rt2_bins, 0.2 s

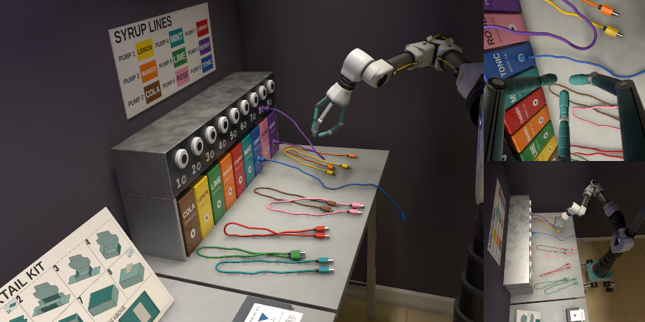R 571 -261 1071, 51 2 -86, -67 63 -39, 19, tips 0 -19 199, 13 7 198, -13 7 198. Base. Camera 143 1255 1681, 40 -82 -41, -91 -39 -10

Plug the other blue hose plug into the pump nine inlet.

0 102 146 107 135 168 90 212 128 128 128 128 128 128 128 128 128 128 128 128
